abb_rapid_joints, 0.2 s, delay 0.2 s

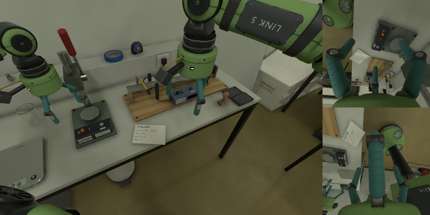R joints 110 4 -85 78 -72 99 -104, 445 53 323, 0 0 -100, 0 -100 0, 102. L joints 15 105 -12 111 105 -88 17, 353 450 238, 0 0 -100, 0 100 0, 102. Torso joints 697. Camera 126 26 607, 66 22 -72, 32 -95 0
T_ROB_R: MoveAbsJ [109.5,4.1,-85.5,78.3,-71.9,99.4,-103.5], vmax, fine, tool0;
T_ROB_R: g_MoveTo 102.0;
T_ROB_L: MoveAbsJ [14.6,104.8,-11.9,111.0,104.5,-87.8,17.3], vmax, fine, tool0;
T_ROB_L: g_MoveTo 102.0;
Set_torso [696.5];

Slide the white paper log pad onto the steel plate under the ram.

T_ROB_L: MoveAbsJ [16.1,104.8,-14.5,112.8,103.9,-86.4,15.8], vmax, fine, tool0;
T_ROB_L: g_MoveTo 97.0;
